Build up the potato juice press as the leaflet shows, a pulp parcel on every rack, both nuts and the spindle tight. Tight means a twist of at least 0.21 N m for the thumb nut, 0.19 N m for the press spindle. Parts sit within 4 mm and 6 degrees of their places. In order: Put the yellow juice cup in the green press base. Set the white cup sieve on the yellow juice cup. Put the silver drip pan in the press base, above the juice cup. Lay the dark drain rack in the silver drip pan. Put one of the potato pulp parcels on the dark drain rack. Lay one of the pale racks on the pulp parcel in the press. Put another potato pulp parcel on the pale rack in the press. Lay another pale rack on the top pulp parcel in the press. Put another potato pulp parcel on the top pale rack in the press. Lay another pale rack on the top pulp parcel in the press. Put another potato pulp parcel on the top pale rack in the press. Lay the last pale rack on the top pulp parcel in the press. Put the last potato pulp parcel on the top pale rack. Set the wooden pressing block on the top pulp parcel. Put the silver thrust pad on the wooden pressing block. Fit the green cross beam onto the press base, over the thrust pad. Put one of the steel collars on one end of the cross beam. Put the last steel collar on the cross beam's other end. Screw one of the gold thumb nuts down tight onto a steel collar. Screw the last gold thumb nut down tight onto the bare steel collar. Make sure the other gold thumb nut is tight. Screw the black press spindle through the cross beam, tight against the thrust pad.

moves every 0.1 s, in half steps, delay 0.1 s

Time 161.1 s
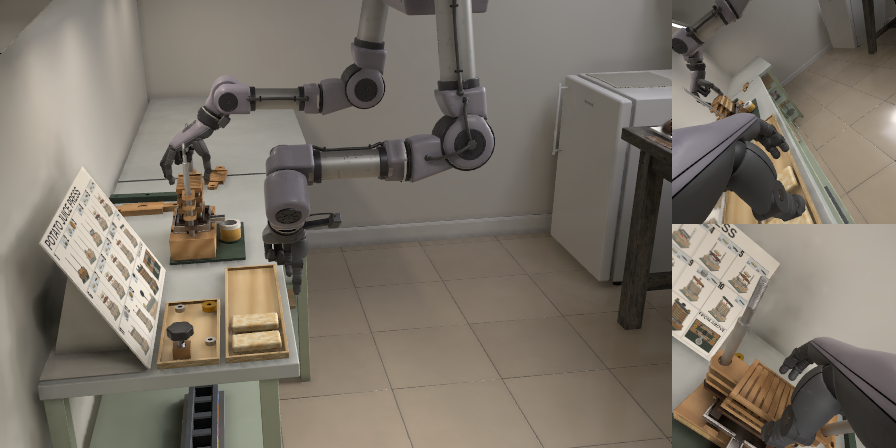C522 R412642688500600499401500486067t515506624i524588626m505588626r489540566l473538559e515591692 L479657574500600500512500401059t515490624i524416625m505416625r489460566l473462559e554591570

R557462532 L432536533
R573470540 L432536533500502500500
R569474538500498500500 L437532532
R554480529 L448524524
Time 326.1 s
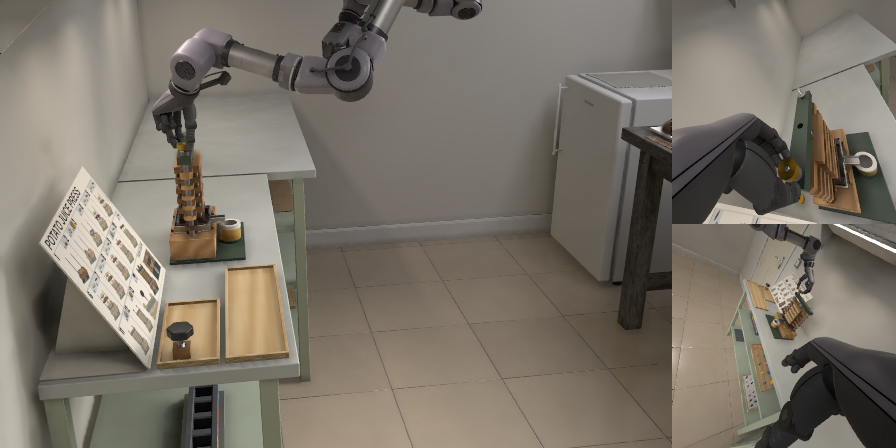C522 R505606822500600500440500420096t515490624i526603625m505604625r489540566l473537559e598561846 L414617665501600500572499430031t516477624i523430625m505433624r488457556l472460551e507576643

L498500501500388503500
L498498501498386501500i500501500m500501500
L500500503498386501500i500499500m500498501r500502504l500501504
L498498501498388501500m500497501r500503506l501502505
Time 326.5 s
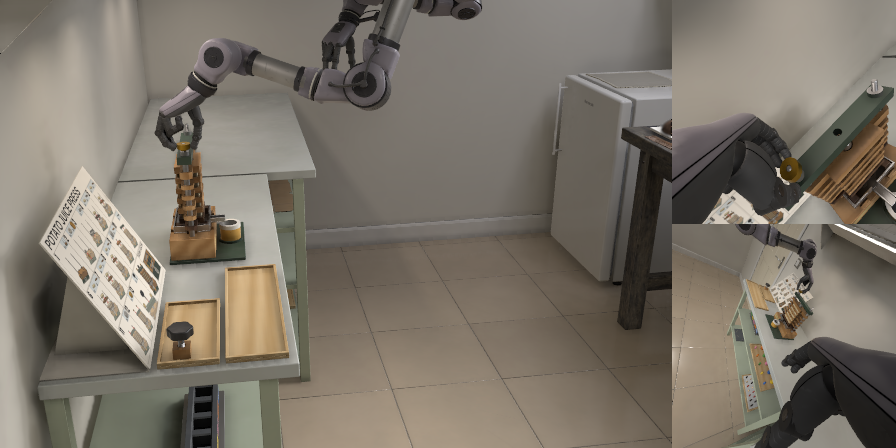C522 R505606822500600500440500420096t515490624i526603625m505604625r489540566l473537559e598561846 L414617665501600500600499503030t516477624i523430625m505433624r488458556l472460551e517584655

L501500502498388501500t499500500m500497501r500502507l501502506
L500498503497388500500r500500506l500501505
L500500503497390500500
L498498501497390500500r500500502
